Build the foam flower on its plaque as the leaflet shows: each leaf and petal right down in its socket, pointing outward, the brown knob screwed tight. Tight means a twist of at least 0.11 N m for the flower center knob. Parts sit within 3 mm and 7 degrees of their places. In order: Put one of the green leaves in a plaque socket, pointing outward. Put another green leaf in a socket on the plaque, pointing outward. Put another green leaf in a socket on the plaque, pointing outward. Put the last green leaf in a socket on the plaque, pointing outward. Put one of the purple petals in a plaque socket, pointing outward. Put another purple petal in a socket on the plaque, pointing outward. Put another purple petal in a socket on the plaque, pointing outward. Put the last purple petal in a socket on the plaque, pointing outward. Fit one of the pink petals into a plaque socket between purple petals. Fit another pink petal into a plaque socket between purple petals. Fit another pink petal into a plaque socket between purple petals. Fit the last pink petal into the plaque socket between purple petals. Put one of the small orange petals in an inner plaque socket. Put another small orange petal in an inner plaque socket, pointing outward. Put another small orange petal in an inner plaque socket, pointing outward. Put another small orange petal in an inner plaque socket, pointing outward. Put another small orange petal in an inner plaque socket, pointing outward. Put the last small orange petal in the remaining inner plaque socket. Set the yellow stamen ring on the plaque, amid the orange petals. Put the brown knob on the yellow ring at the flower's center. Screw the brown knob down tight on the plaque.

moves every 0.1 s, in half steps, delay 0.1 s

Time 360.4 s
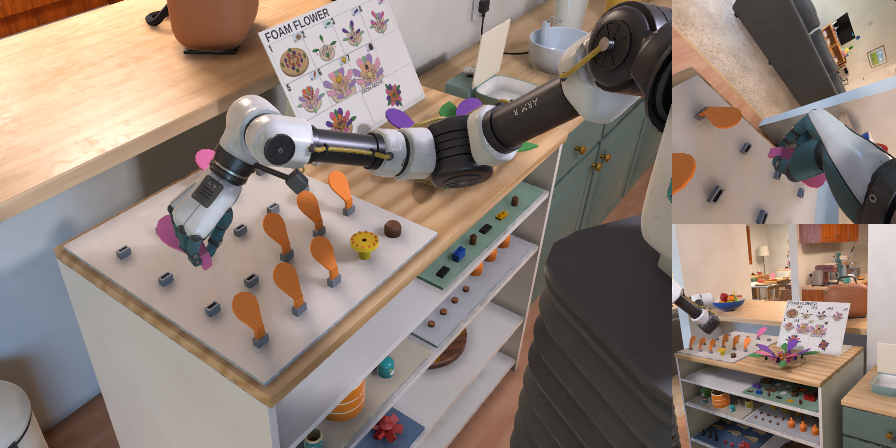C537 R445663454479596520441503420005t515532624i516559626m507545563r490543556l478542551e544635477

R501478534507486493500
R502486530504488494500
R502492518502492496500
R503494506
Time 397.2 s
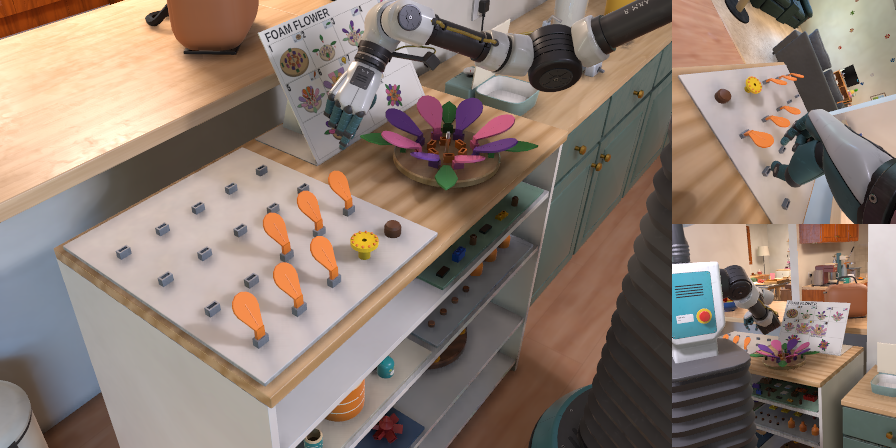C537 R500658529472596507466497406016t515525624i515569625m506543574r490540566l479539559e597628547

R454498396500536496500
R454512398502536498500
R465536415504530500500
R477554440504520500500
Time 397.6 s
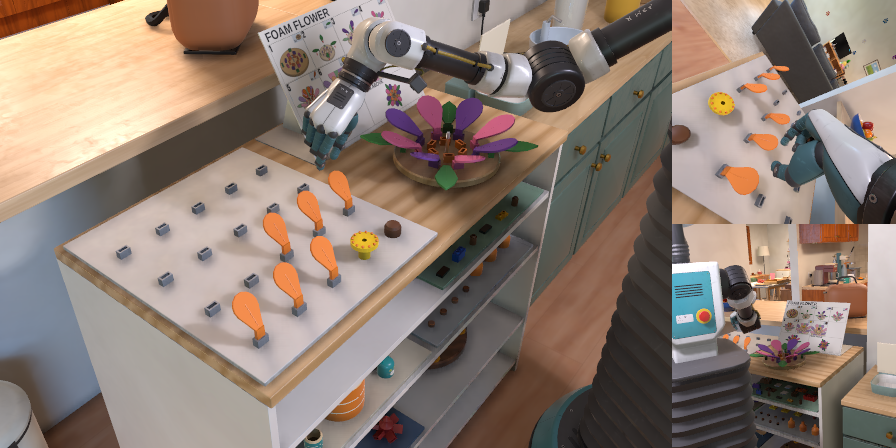C537 R491659510477597513445498417016t515525624i515569625m506543574r490540566l479539559e591627526

R489564467504510500500
R495560484
R502548496502502502500
R504536498
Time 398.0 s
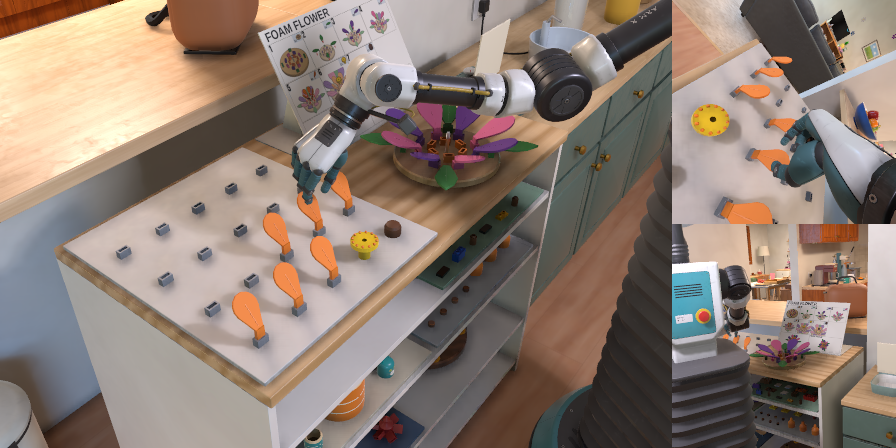C537 R487671501479596517437500422016t515525624i515569625m506543574r490540566l479539559e590626516

R504518498
hold
hold
hold
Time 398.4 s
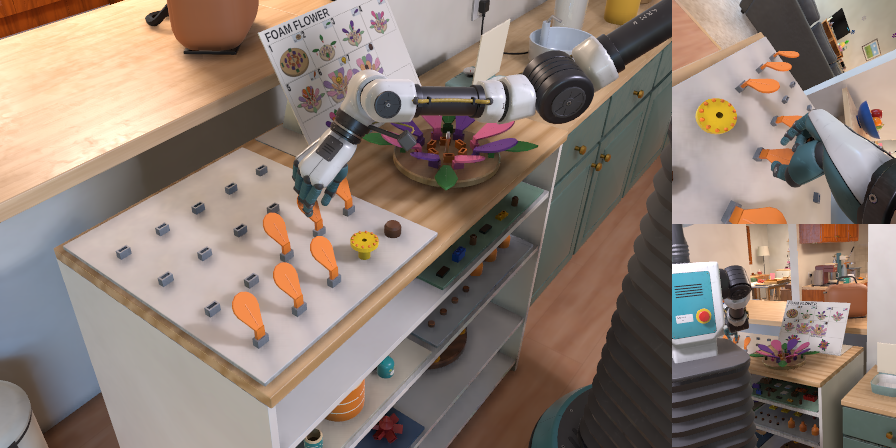C537 R487676501479596517437500423016t515525624i515569625m506543574r490540566l479539559e591626515

hold
hold
hold
R504494500
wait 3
R502508500
R502520500
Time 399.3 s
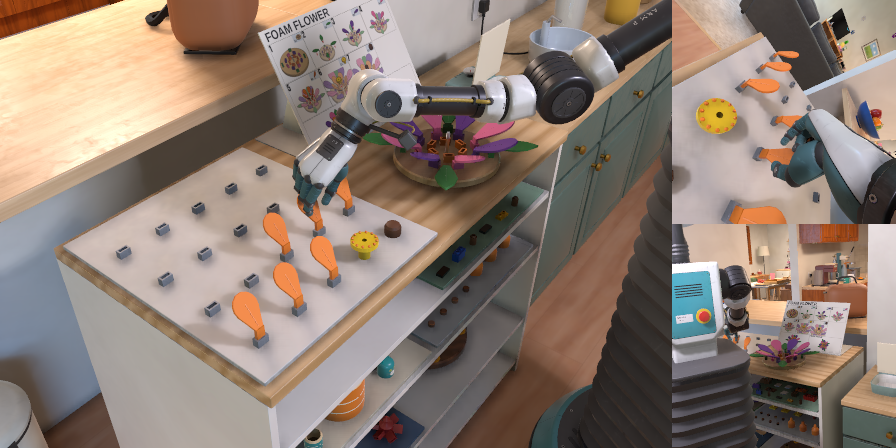C537 R488676501479596517437500423016t515525624i515569625m506543574r490540566l479539559e591627515

R502528500
R502526500
R502522500
R502516498
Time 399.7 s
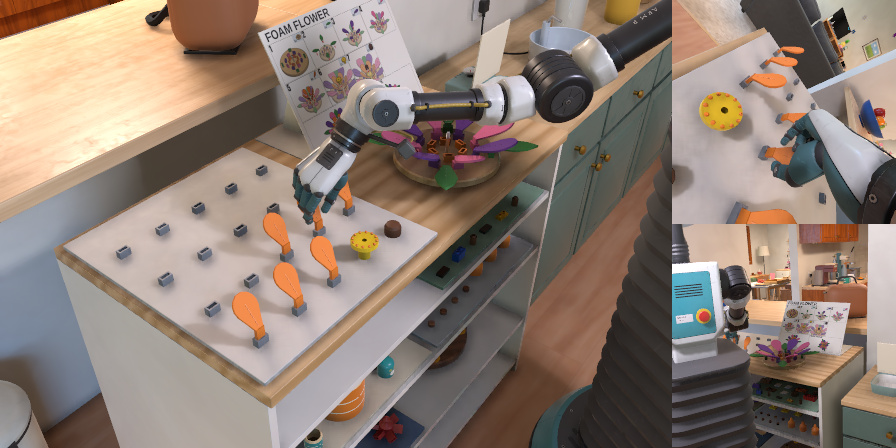C537 R487681502479596517437500423016t515525624i515569625m506543574r490540566l479539559e590626515

R502510498
hold
R504498500
hold
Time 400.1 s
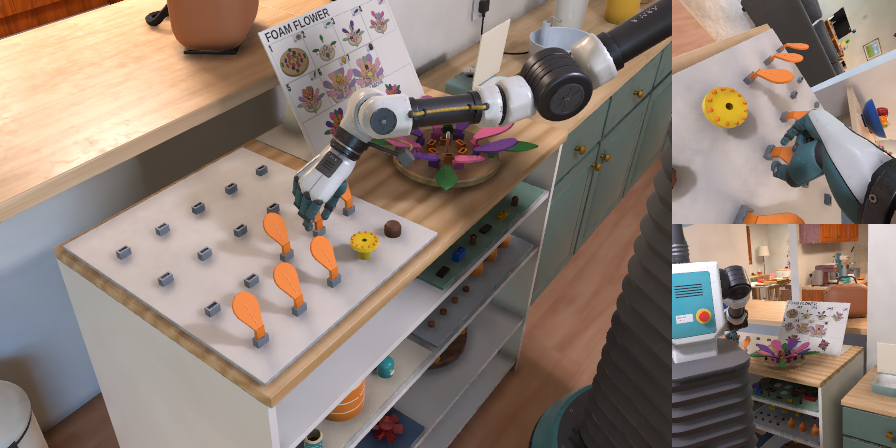C537 R487684502479596517437500423016t515525624i515569625m506543574r490540566l479539559e589625514

Rt500504500i500496500
hold
R502496498i500496500
Rt500503500i500496500
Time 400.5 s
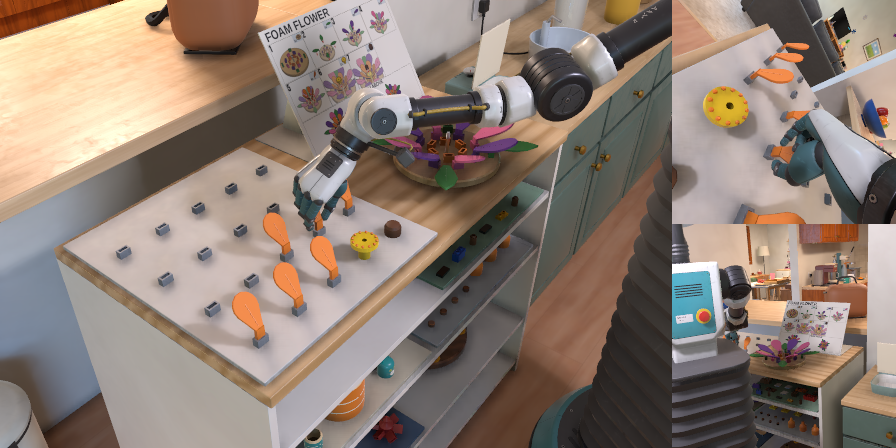C537 R487684502479596517437500423012t515527624i515566625m506543574r490540566l479539559e590625514

Ri500496500
Rt500503500i500496500
Ri501496500
Rt500503500i501496500
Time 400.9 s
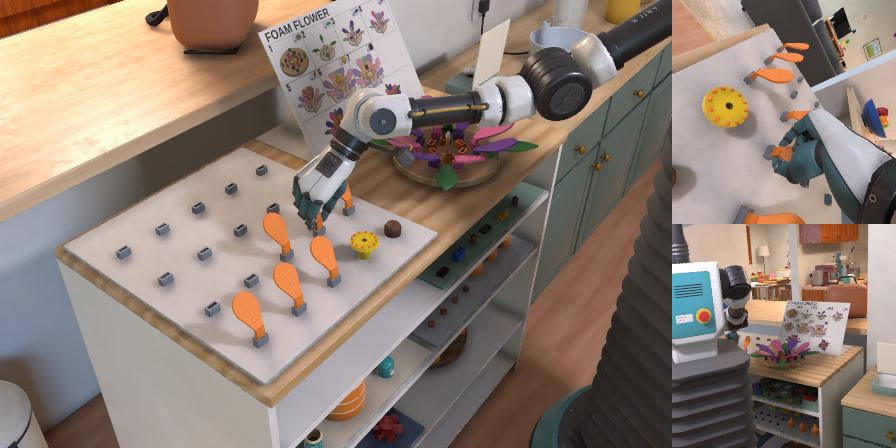C537 R487684502479596517437500423007t515530624i515562625m506543574r490540566l479539559e589624514

Rt500498500i500497500
Rt501505499i501494498m500500499
Rt501512496i502488495m500500497r500500497l500500497
Rt502519494i503484493l501500497
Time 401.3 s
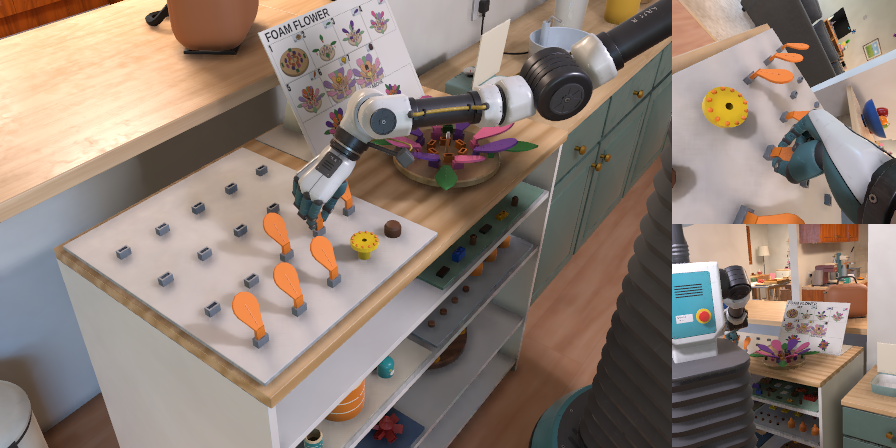C537 R487684502479596517437500423005t515531624i516559625m506543574r490540566l479539559e589624514

Rm500500497r500500497
Rm500500497r500500497l501501498
Rm500500497l501501498
Rm500500497r500500497l500500498
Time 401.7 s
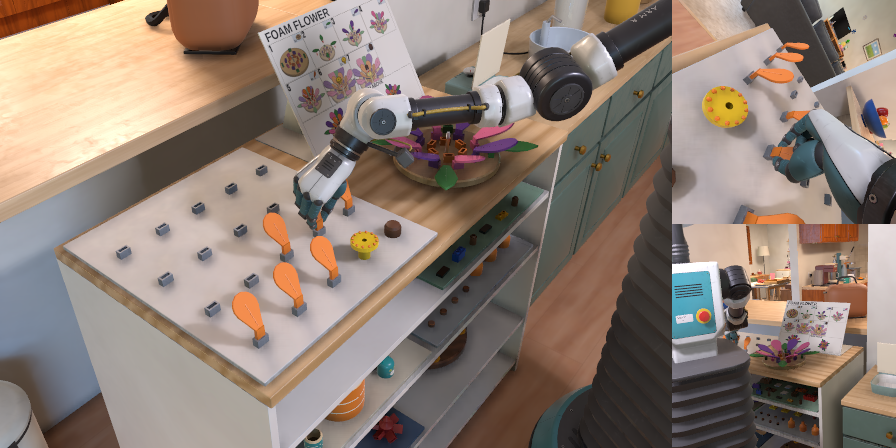C537 R487684502479596517437500423004t515532624i516558625m506544570r490541562l479540556e589625514

Rm500500497r500500497l500500498
hold
R504492500m500500497r500501497l500501498
R504490500
R504486500m500500497l500501498
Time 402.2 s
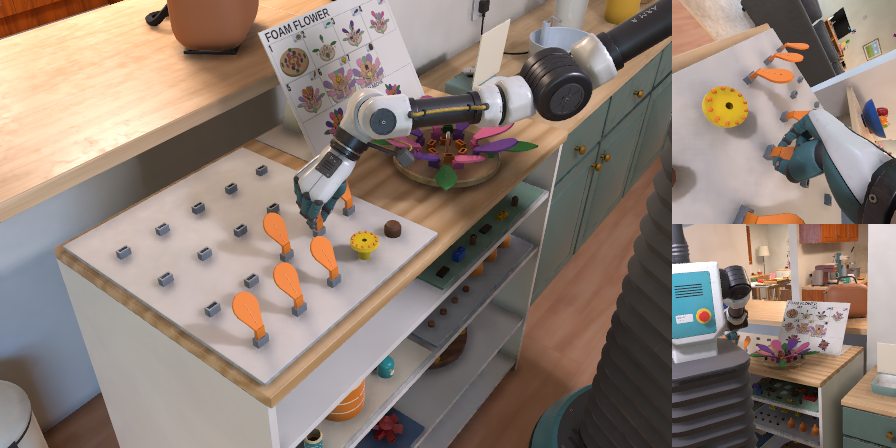C537 R487684502478596517437500423004t515533624i516558625m506544566r490541558l479540553e589625514

R506482500i502484494m500501498r499501499
R504476500
R504472498
R504470498r500501499l500501500
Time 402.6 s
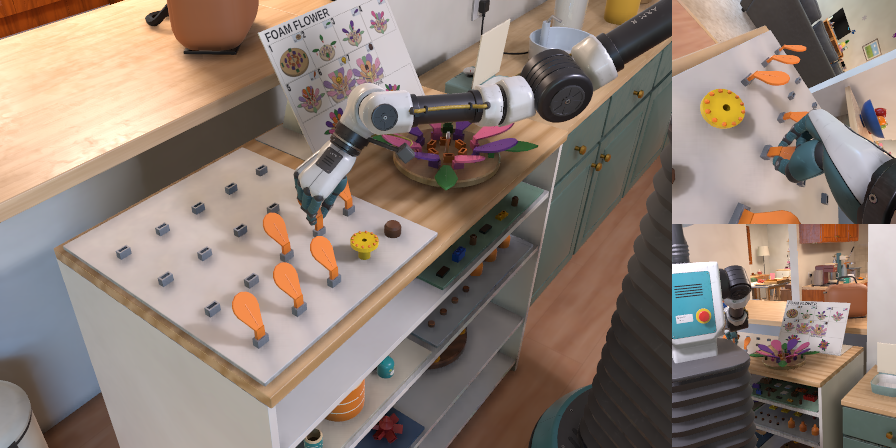C537 R487682502478596517437500423004t515533624i516559625m506544563r490542557l478541551e590626515

R504474498
R502482500
hold
R502494498
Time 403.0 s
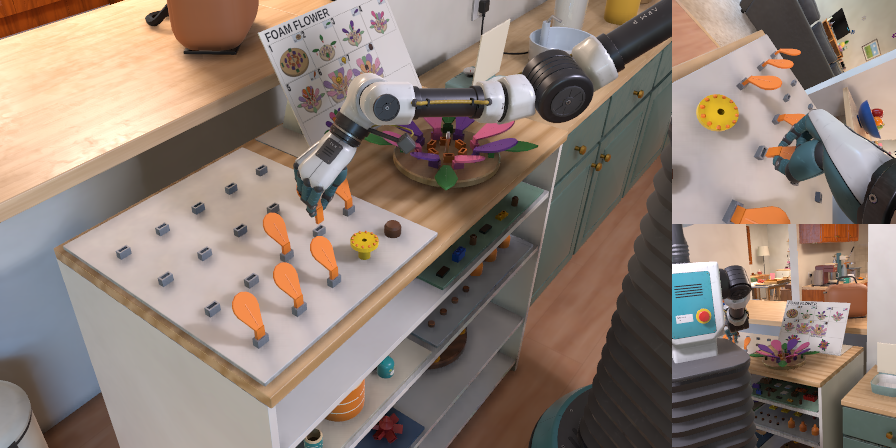C537 R487677502479596517437500423004t515533623i516559625m506545563r490543556l478542551e590626515

hold
hold
hold
R507478507500498498500
R513460515498496496500
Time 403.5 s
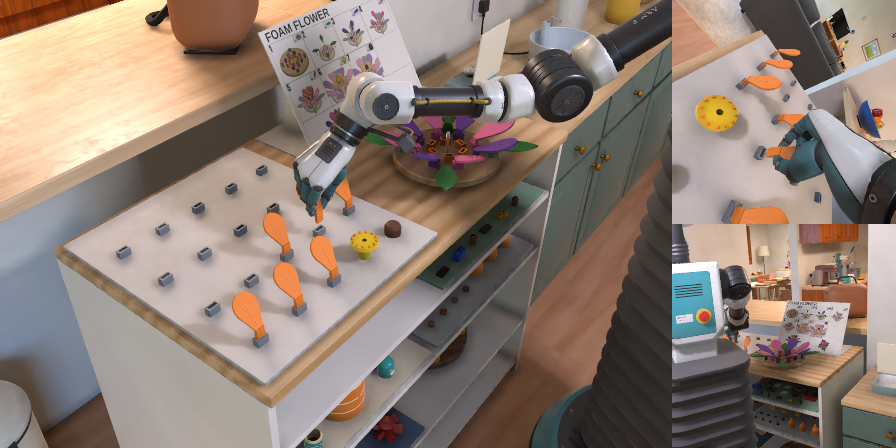C537 R487677502479596517437500423004t515533623i516559625m506545563r490543556l478542551e590626515

R525450532493488493500
R542456546491480489500
R555460561491472487500
R561464565491466489500
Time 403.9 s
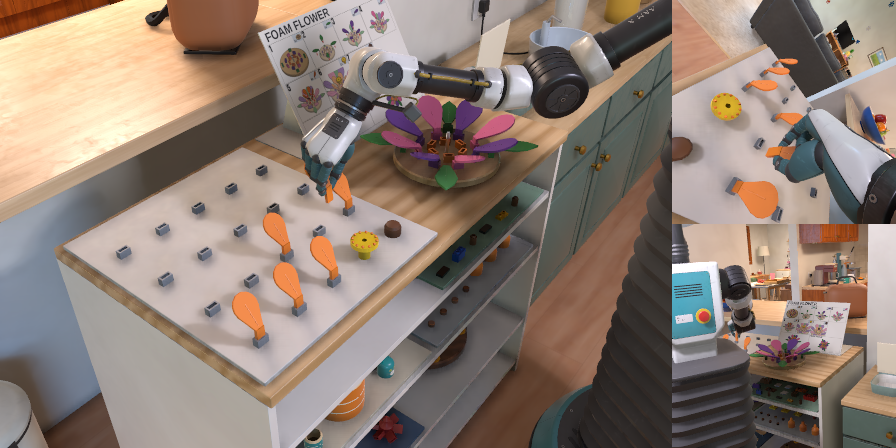C537 R493669509483598511445500417004t515533623i516559625m506545563r490543556l478542551e591628523

R562468569493462491500
R561472567496462496500
R561474565498460498500
R563474565500460498500
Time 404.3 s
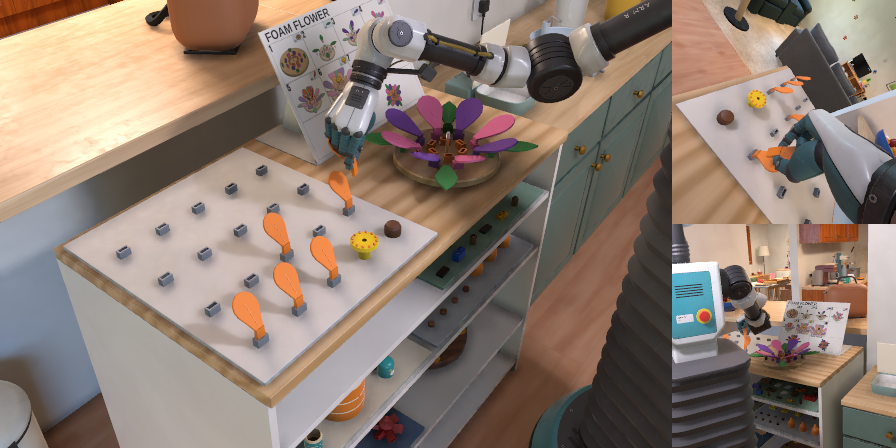C537 R504664522485599504467499406004t515533623i516559625m506545563r490543556l478542551e595629540

R563476563502460498500
R565480562502460500500
R565484564504460500500
R565486566504460500500
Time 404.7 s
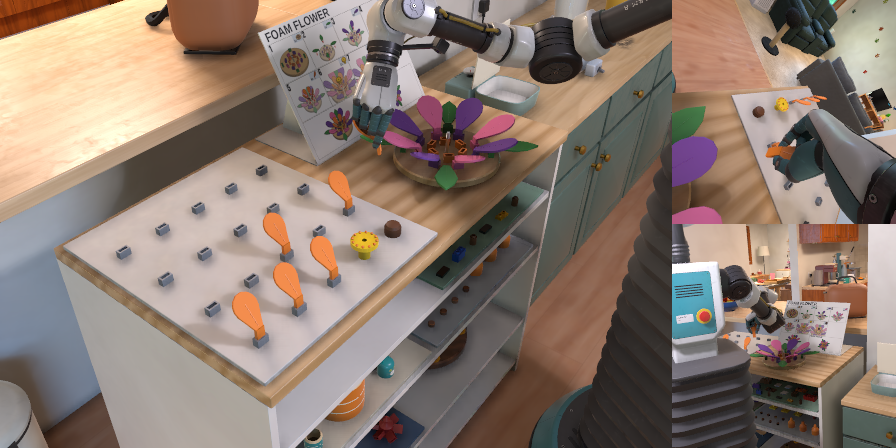C537 R515660533484599502491500400004t515533623i516559625m506545563r490543556l478542551e600627555

R563488565504462500500
R563492565504462500500
R565496562506462500500
R565498560506460499500
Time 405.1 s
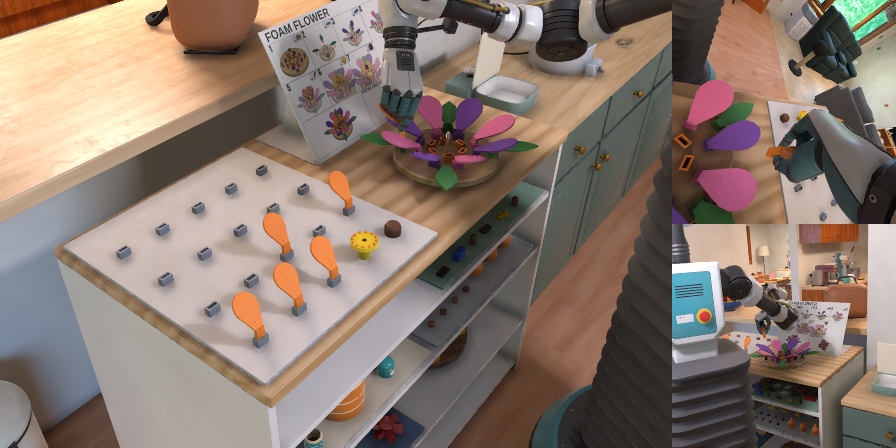C537 R527659546483598501517504402004t515533623i516559625m506545563r490543556l478542551e606622569

R567504560504460496500
R565512560504462496500
R558530553502468496500
R547548542502474496500
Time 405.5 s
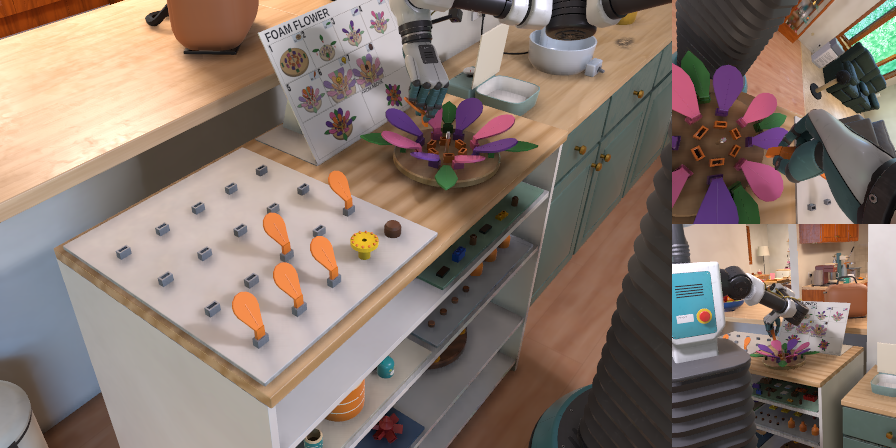C537 R541661560484599499546507411004t515533623i516559625m506545563r490543556l478542551e613617579

R530556525500484496500
R515556507
R504544500
R500532498
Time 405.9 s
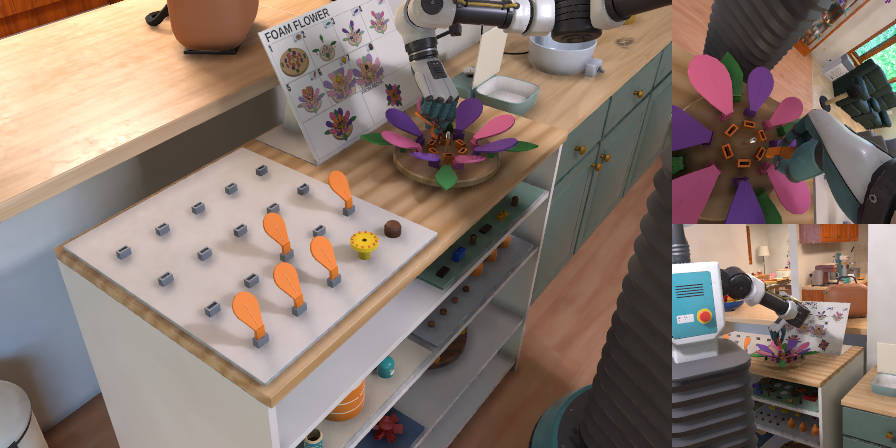C537 R547671565486599498554506416004t515533623i516559625m506545563r490543556l478542551e616619580

R500514498
hold
hold
hold
hold
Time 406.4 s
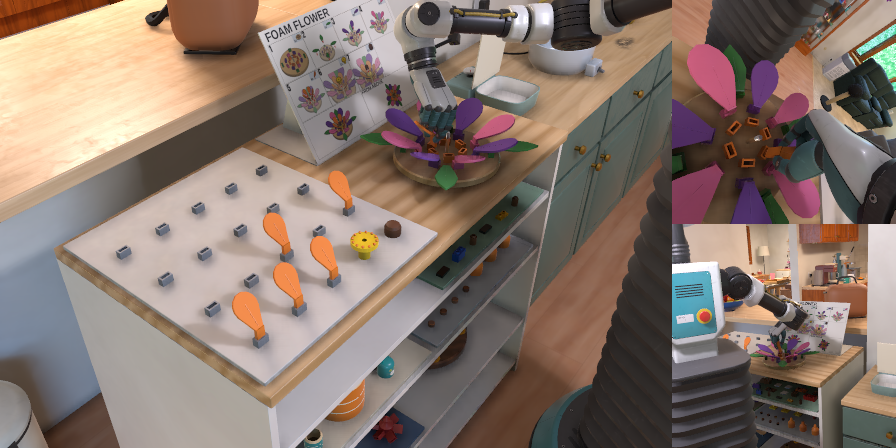C537 R546676564486599498554506416004t515533623i516559625m506545563r490543556l478542551e615621577

R502500496
R502504496
R502504494
R500502496
R500502496
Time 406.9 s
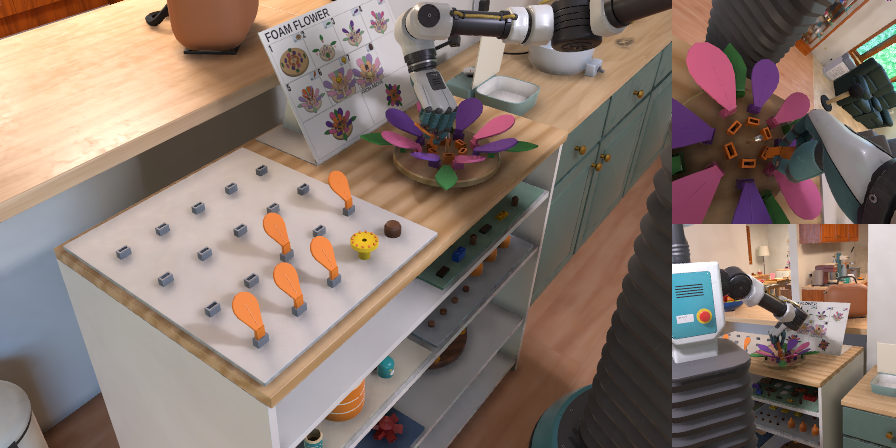C537 R546677564486599498554506416004t515533623i516559625m506545563r490543556l478542551e615622577

R500502496
R502502496
R502500496
R502502498496502504500
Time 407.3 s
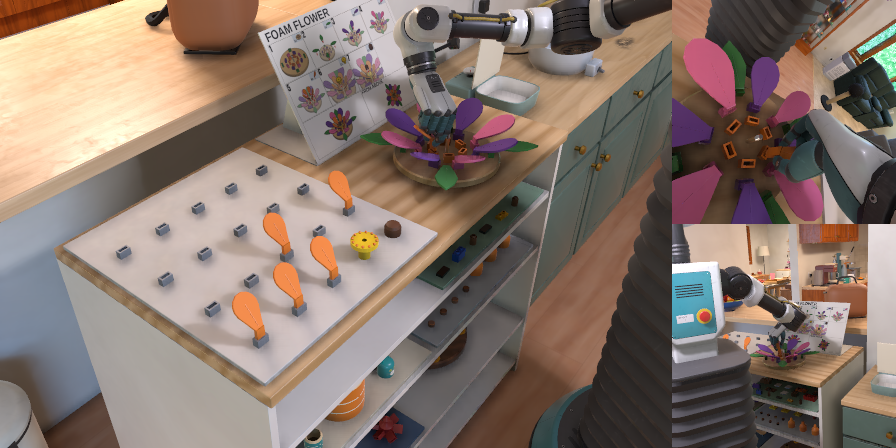C537 R546678564486599498554506416004t515533623i516559625m506545563r490543556l478542551e615623576

R504502500489502507500
R508502505485502511500
R509500507481502512500
R509500509479500514500
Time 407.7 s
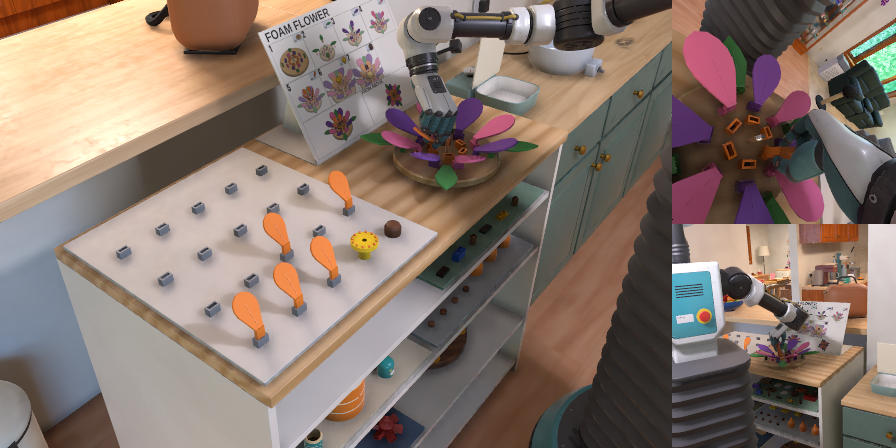C537 R546679564483598494553504415004t515533623i516558625m506545563r490543556l478542551e617621579

R507500509479500514500
R506498504487500511500
R504496500494500505500
R502496498
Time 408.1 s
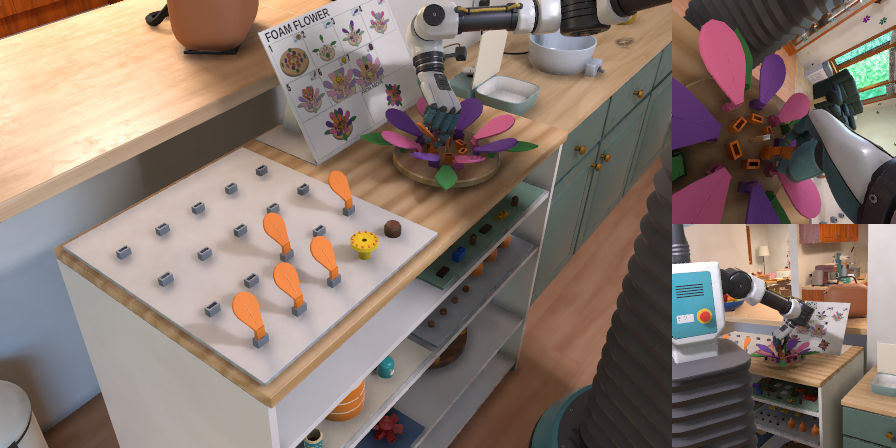C537 R547679565473594480553497415004t515533623i516558625m506545563r490543556l478542551e621617584

hold
hold
hold
hold
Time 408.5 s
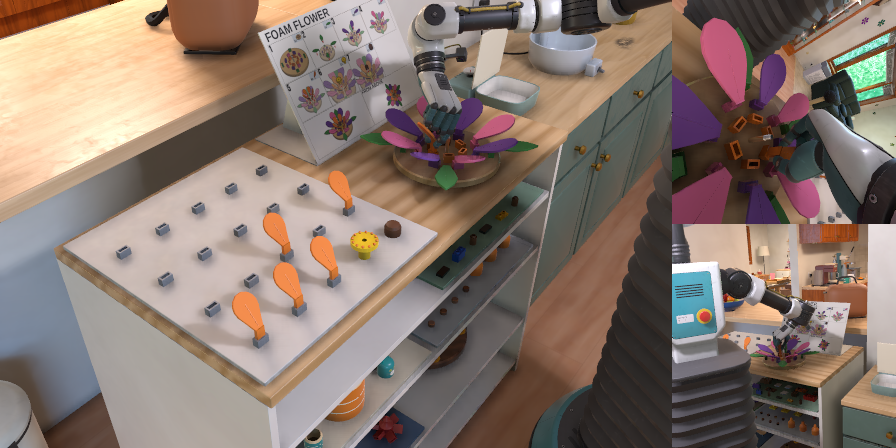C537 R547679565473594479553497415004t515533623i516558625m506545563r490543556l478542551e621617584

hold
R502498496
hold
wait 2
R502500498498500502500
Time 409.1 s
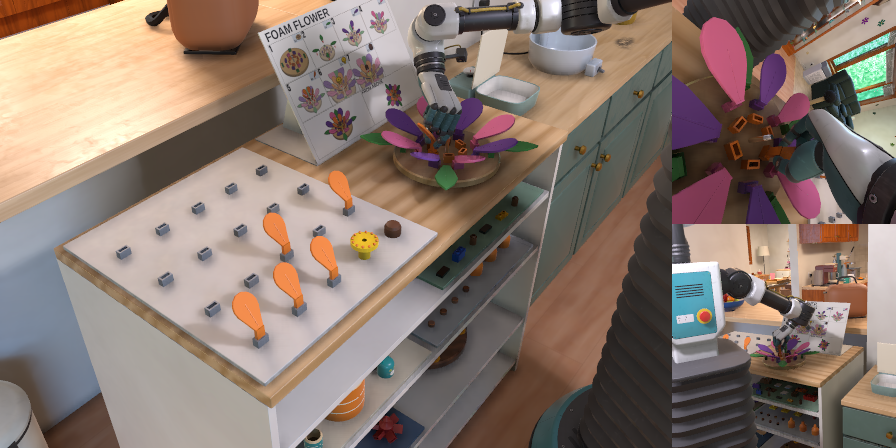C537 R547679565473594479553497415004t515533623i516558625m506545563r490543556l478542551e621617584

R500504500494498501500
R502506500
R500506498
R502506498
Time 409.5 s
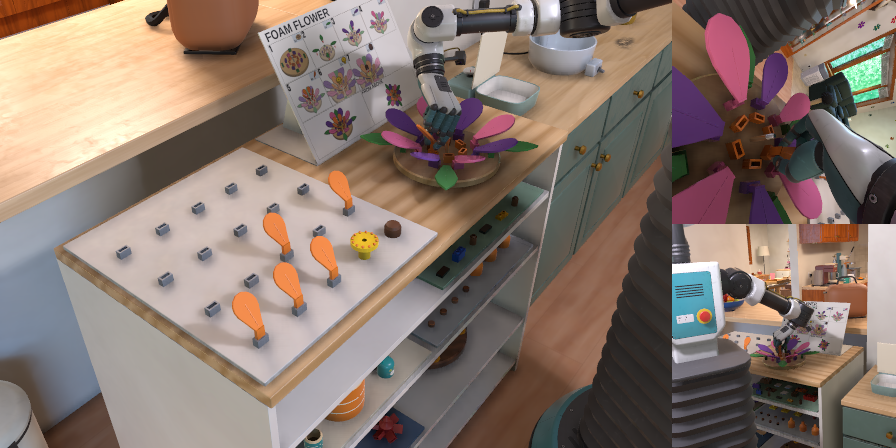C537 R547680565472593477554495416004t515533623i516558625m506545563r490543556l478542551e620618583

R502504496
hold
R502498498
Rt501513496i502487495
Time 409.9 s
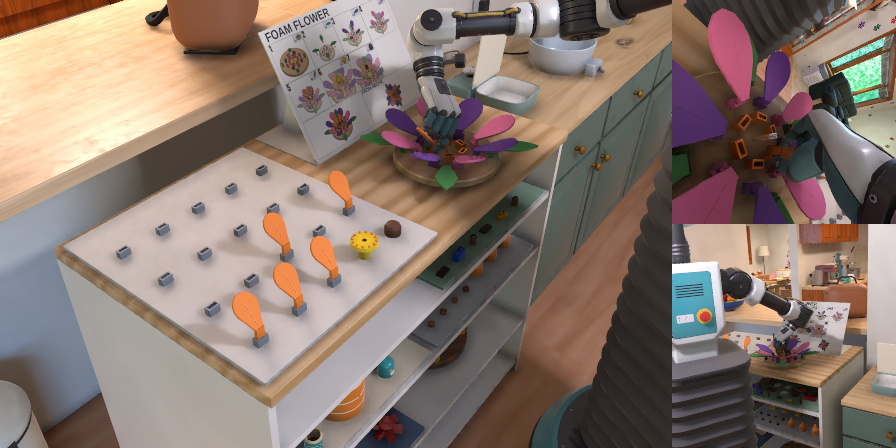C537 R547682565472593476554495416004t515533623i516558625m506545563r490543556l478542551e620619582

Rt501507498i501492498m500501499
R502498498t501506498i501494498
hold
Ri501492497
Rt500504499i500496499
Rt500501500i500500501
Rt500498500i500502500
Rt500497500i500503500
hold
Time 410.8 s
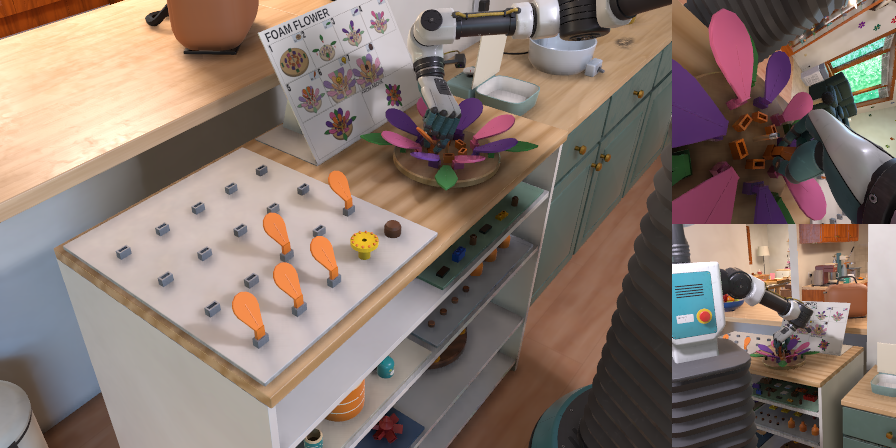C537 R547682565472593476554495416007t515532624i516560626m507546562r490543556l478542551e620619582

hold
R506488500i499502500m500501503r500500503l501498503
R510472503t500500501i499502500m500499504r500499504l500499503
R514454503m500499506r500498507l501498505
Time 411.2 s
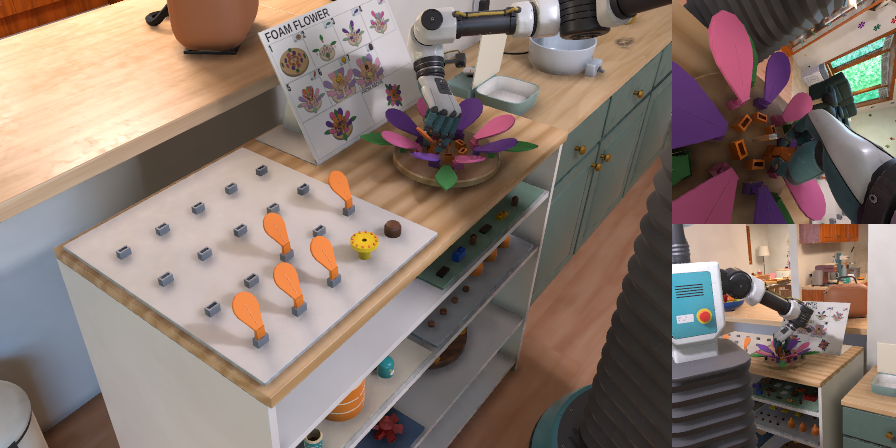C537 R547681565472593476554495416011t515529623i515564625m507546564r490542558l478541553e620618583

R514440499t500500501i500501500m500498508l500499503
R505432484500502498500t500496500i500503500r500501503
R489426461500506496500i500503500m500499505r500500502l500500502
R471432437499512494500m500500502r500500502
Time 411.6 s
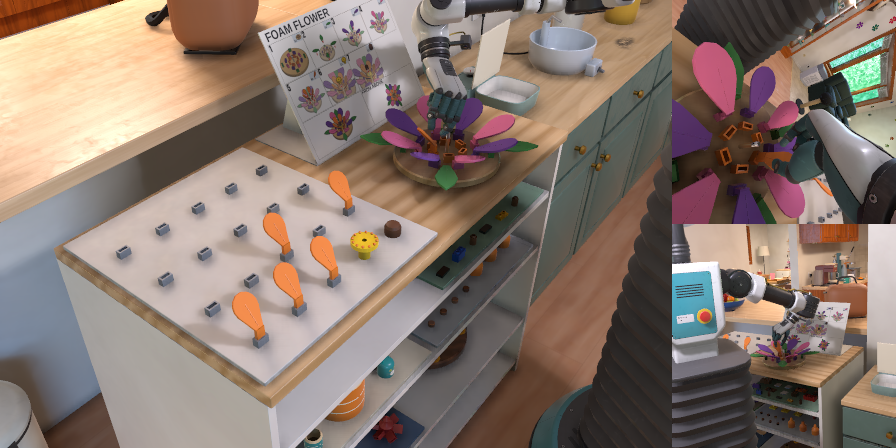C537 R549670564473594477553495415013t515527624i515567626m507544572r490541563l478540556e623609590

R457442418497518494500m500500502r500499502
R446456405495524494500l500500502
R438468397493528493500
R437478392493530491500r500500501
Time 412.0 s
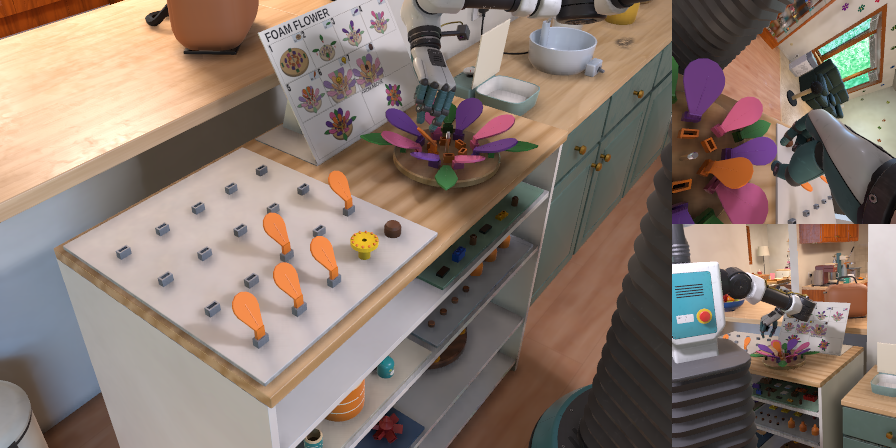C537 R540660548474594479541490409016t515525624i515568626m507543574r490540565l478540559e619612586

R435486390493532489500l501499501
R435490392495534490500
R435494392495538488500
R437496392497540486500
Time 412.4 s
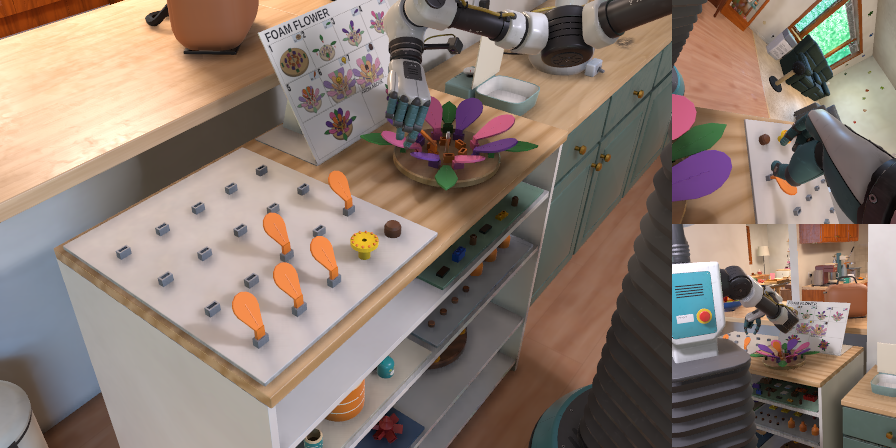C537 R526657526477595480518484403016t515525624i515568626m507543574r490540566l479539560e609625568

R439498393499542484500
R439502393503544484500
R441506393505548484500
R441510391507550487500
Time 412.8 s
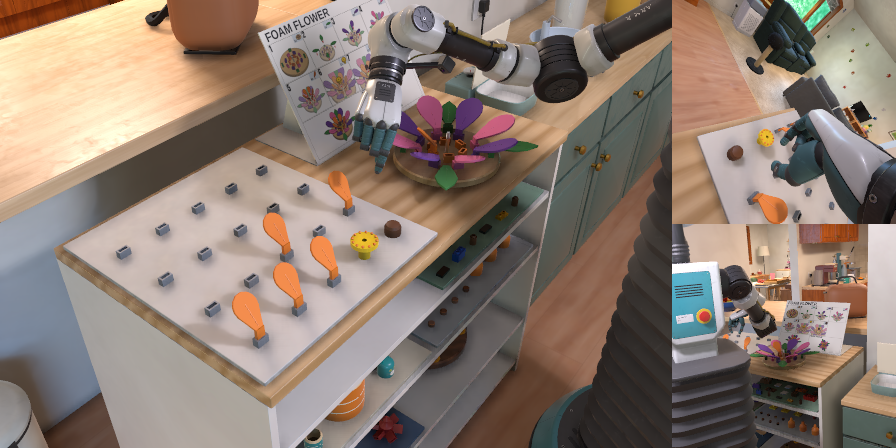C537 R515657508483597484492483402016t515525624i515568626m507543574r490540566l479539560e599632545

R443510391511550489500
R445514391514550495500
R449518391520548502500
R458528400523542510500
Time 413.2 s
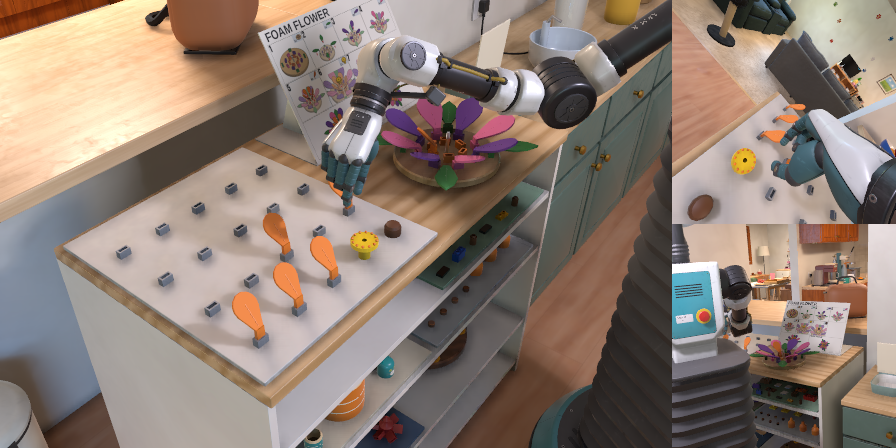C537 R502660484488599497454492411016t515525624i515568626m507543574r490540566l479539560e594631519

R469534411525534516500
R480544432523522516500
R488550455517512513500
R496552480509504509500
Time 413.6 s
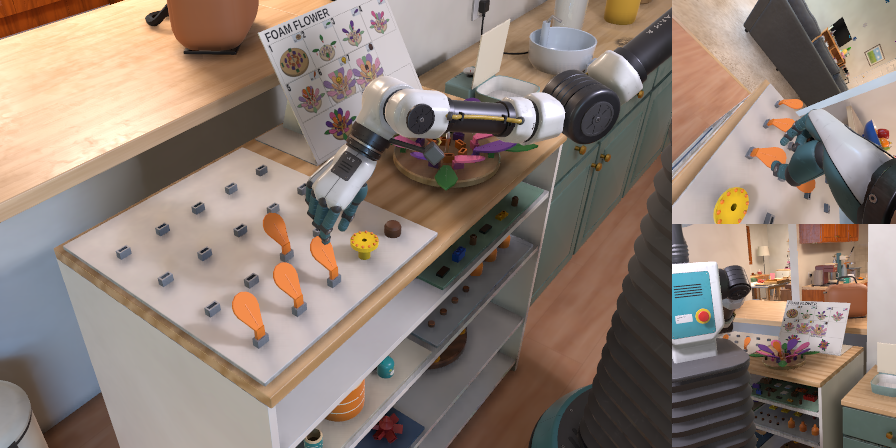C537 R495667468481597514438500422016t515525624i515568626m507543574r490540566l479539560e595627498

R500546496
R502530502502500502500
hold
hold
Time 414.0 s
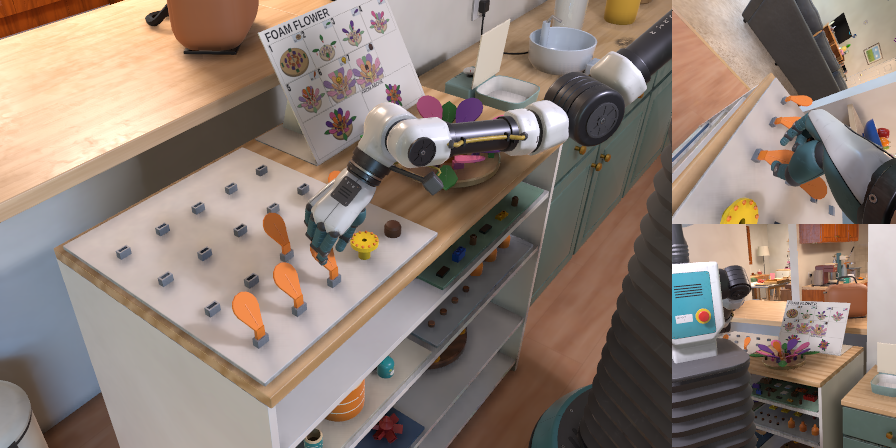C537 R494675466479596517437500423016t515525624i515568626m507543574r490540566l479539560e595626495

hold
hold
hold
R504512502
R504524504500500502500
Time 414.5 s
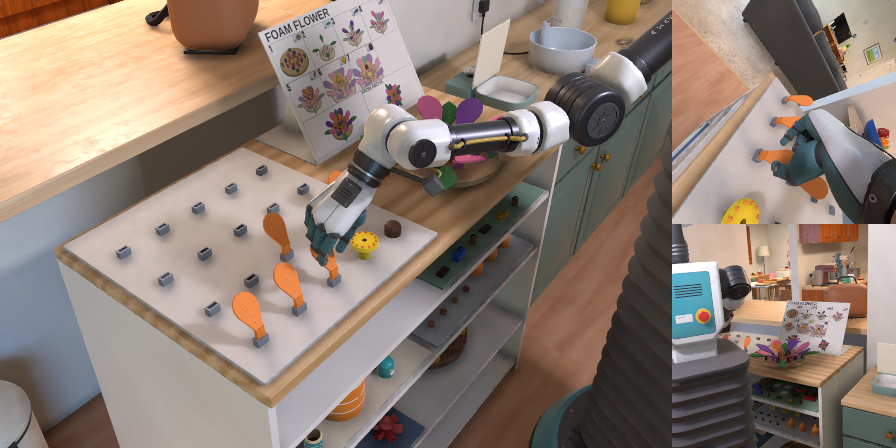C537 R494675466479596517437500423016t515525624i515568626m507543574r490540566l479539560e596626495

R506532504
R504530500
R504524500
R502516498
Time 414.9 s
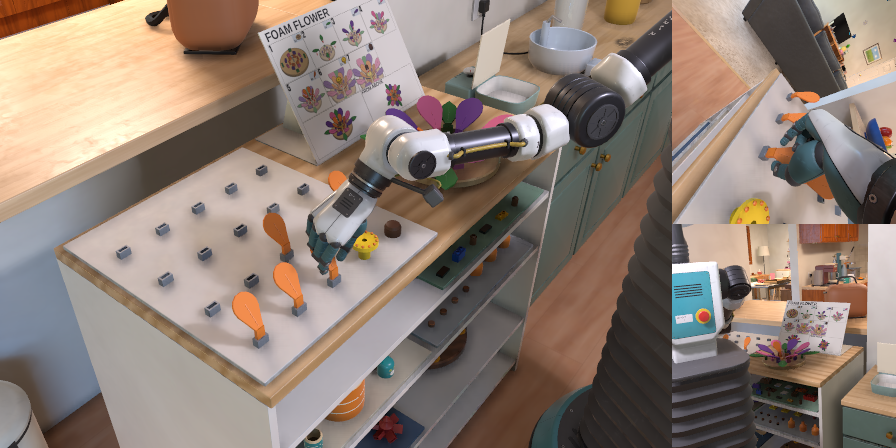C537 R494682467478596517437499423016t515525624i515568626m507543574r490540566l479539560e596627495

R502508500
R502504498
hold
hold
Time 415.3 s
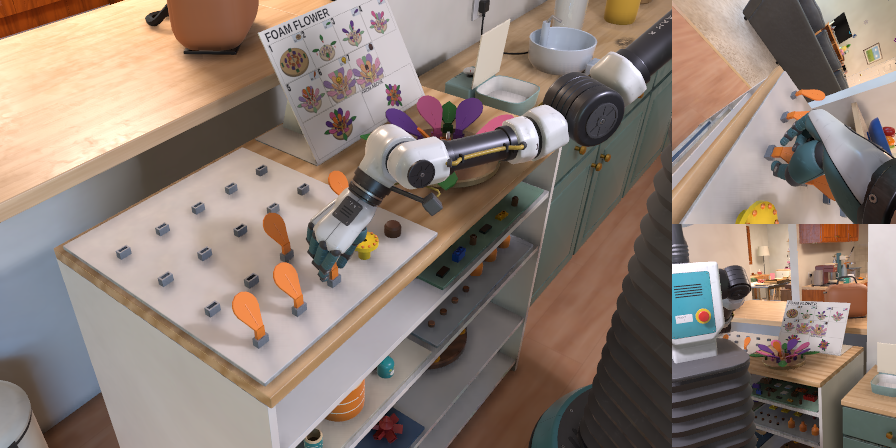C537 R494685467478596517437499423016t515525624i515568626m507543574r490540566l479539560e595626495

hold
Rt500505500i500494500
hold
Ri500494500
Rt500504500i501494500
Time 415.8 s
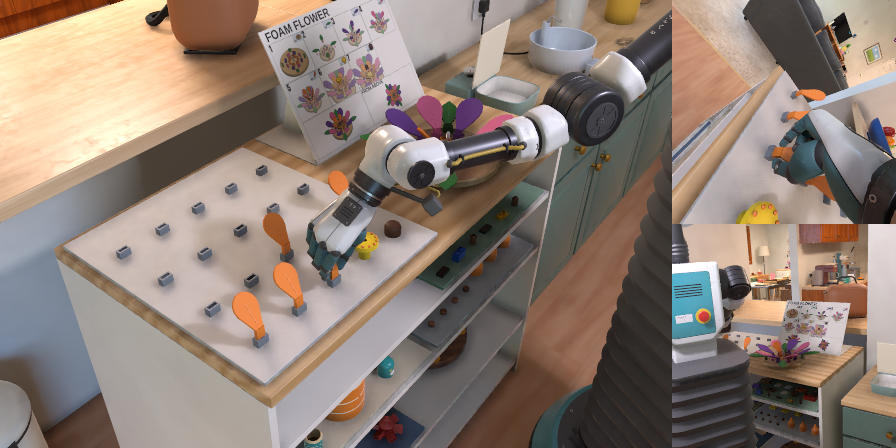C537 R494685467478596517437499423009t515529624i515563626m507543574r490540566l479539560e595626495

Rt500504500i501494500
Ri501494500
Ri501495498l500500499
R502498500t501510497i502488496m500500497r500500498l500501498
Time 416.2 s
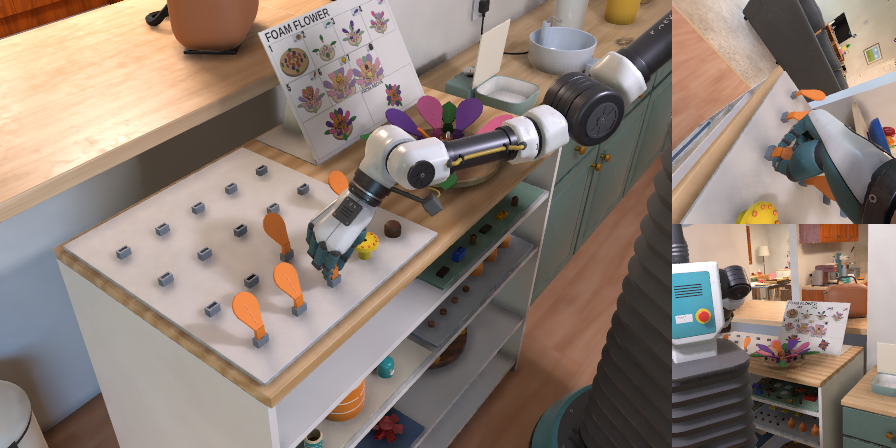C537 R494685467478596517437499423005t515531625i516559626m507543574r490540566l479539560e595626495

Rt502517494i503483493r500500497l501500497
Rt502519493i503482492m500500497r500500497l501500497
Rt502519493i503481492m500500497r500500497l501500497
Rm500500497r500500497
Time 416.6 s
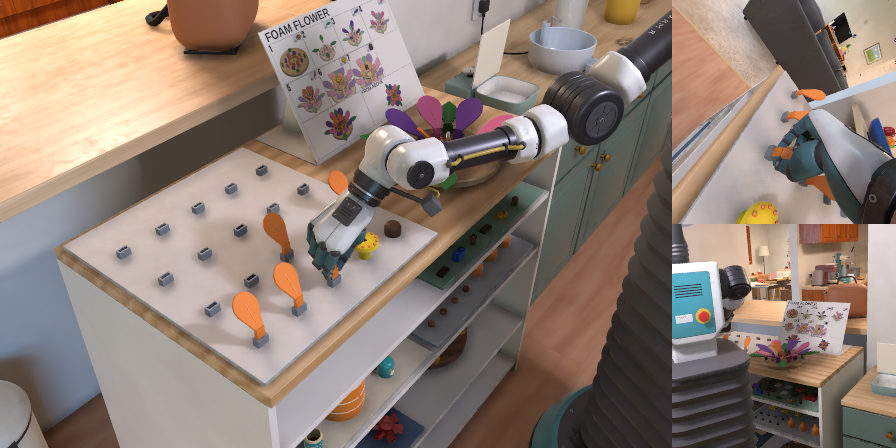C537 R494685467478596517437499423003t515533624i516558625m507544571r490540563l479539557e595626495

Rt502518494i503481493m500500497r500500497l500500498
Rm500500497r500500497l500500498
hold
Rm500500497r500501497l500501498
R502494500
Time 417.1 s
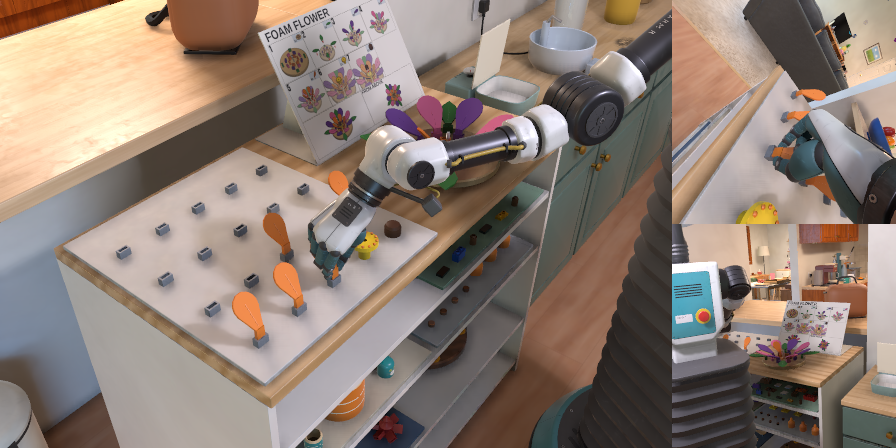C537 R494685467478596517437499423003t515533624i516558626m507544567r490540560l479539554e595626495

R502490500m500500497l500501498
R502484500m500501498r499501498
R504480500
R504478500
